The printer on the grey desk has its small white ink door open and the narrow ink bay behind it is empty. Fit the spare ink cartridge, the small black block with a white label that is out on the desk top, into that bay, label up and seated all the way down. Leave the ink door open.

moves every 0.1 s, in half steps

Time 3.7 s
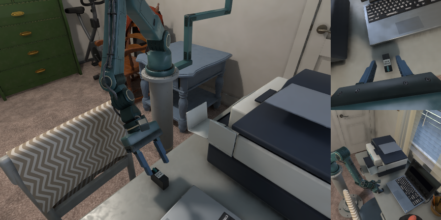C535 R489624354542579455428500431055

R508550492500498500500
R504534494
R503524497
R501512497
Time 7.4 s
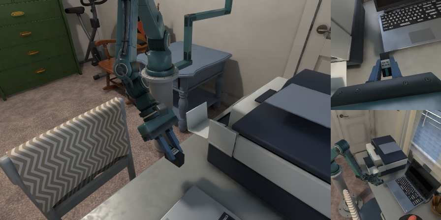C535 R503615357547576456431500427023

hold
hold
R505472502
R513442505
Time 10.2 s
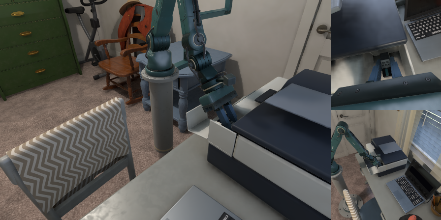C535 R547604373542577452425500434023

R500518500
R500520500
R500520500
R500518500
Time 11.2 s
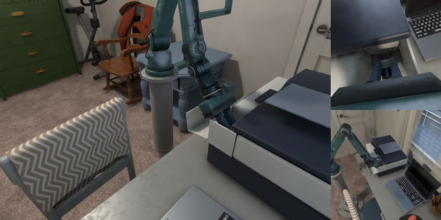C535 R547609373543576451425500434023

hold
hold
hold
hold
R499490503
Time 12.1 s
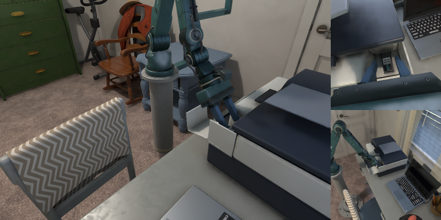C535 R544599376543576451425500434049

R469428535496500495500
R466432538493500494500
R465438541491498495500
R465446541493500494500
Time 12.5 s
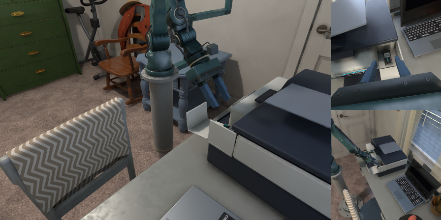C535 R537585384546572448425500434049

R470456537497500497500
R479472527
R490486511
hold
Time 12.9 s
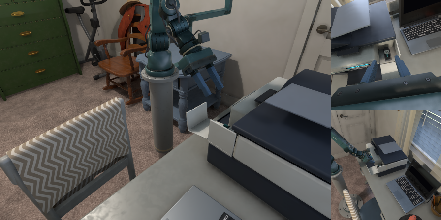C535 R533580389546571447425500434049

hold
R500502500
hold
hold
hold
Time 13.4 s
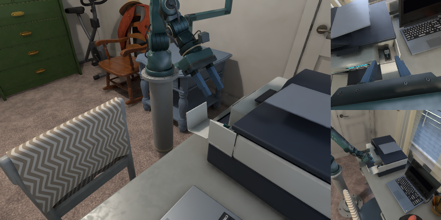C535 R533580389546571447425500434049

hold
hold
hold
hold
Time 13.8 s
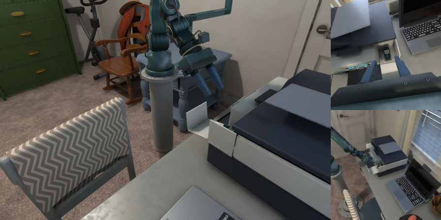C535 R533580389546571447425500434049

hold
hold
hold
hold
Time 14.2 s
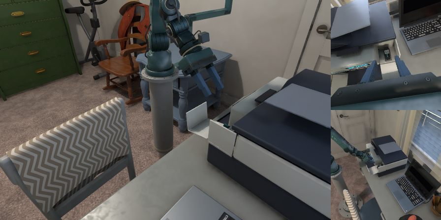C535 R533580389546571447425500434049

done
